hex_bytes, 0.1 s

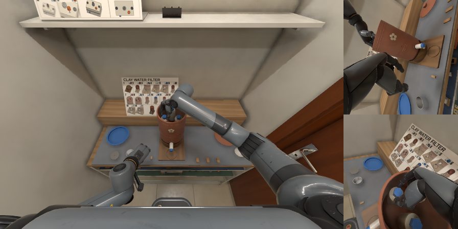R -40 541 446, -15 94 -29, -56 17 81, 17, tips 16 23 124, 26 69 125, 6 44 75, -13 40 66. L -165 623 238, -30 89 34, -58 11 -81, 20, tips 17 -21 124, 26 -72 125, 6 -44 74, -13 -40 66. Base. Head 0 50. Camera 876, 0 77 64, 100 0 0

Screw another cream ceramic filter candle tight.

800800800800800800DF88008448017EE7B3800800800800800800800800800800800800800C9C800800800800800800800800800800800800800800800800800
